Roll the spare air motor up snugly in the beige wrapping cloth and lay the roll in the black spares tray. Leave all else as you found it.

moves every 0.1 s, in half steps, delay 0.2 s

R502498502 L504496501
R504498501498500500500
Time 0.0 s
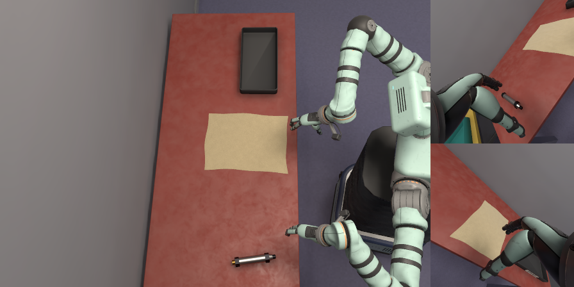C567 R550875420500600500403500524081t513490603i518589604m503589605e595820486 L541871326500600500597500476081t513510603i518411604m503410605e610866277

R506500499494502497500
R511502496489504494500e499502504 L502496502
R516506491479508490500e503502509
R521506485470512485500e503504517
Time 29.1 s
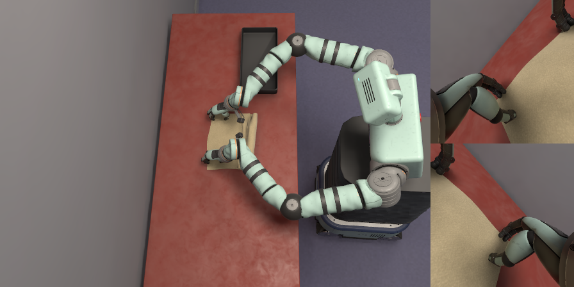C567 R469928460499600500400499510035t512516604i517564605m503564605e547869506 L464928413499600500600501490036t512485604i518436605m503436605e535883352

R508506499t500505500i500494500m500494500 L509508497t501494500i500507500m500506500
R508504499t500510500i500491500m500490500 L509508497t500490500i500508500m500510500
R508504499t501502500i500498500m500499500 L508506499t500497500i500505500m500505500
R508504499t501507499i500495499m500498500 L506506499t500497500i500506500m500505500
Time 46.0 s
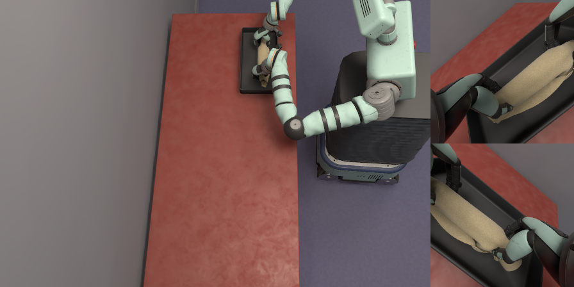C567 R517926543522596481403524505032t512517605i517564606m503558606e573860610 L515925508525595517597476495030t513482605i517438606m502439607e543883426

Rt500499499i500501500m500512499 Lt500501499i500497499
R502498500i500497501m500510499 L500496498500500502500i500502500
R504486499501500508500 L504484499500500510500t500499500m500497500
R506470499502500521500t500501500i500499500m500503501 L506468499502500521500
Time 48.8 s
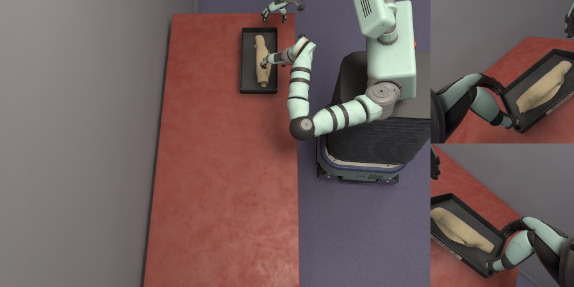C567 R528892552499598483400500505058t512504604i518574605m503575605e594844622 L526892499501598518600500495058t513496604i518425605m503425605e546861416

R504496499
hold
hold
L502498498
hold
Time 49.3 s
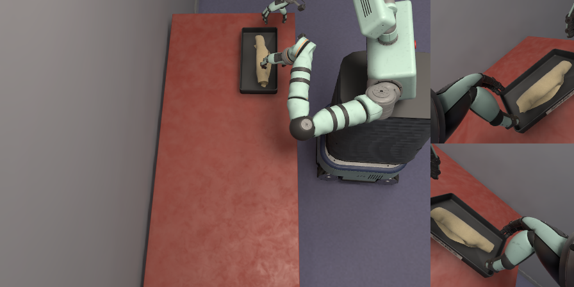C567 R528892552499598483400500505058t512504604i518574605m503575605e594844622 L526892499501598518600500495058t513496604i518425605m503425605e546861416

hold
hold
hold
hold
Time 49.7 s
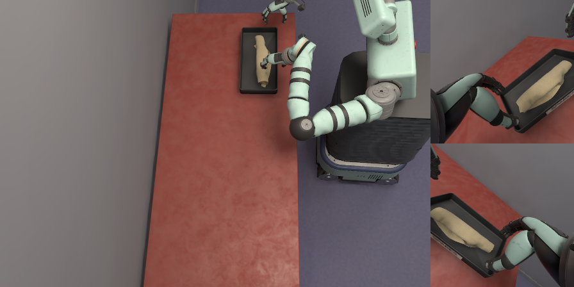C567 R528892552499598483400500505058t512504604i518574605m503575605e594844622 L526892499501598518600500495058t513496604i518425605m503425605e546861416

hold
hold
hold
hold
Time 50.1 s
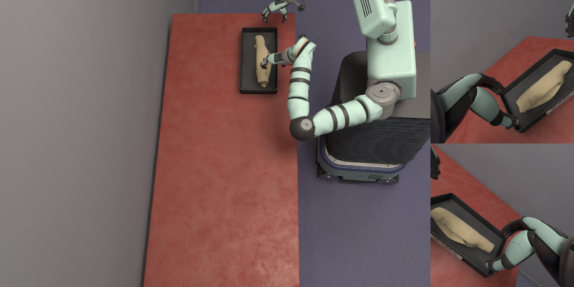C567 R528892552499598483400500505058t512504604i518574605m503575605e594844622 L526892499501598518600500495058t513496604i518425605m503425605e546861416

done
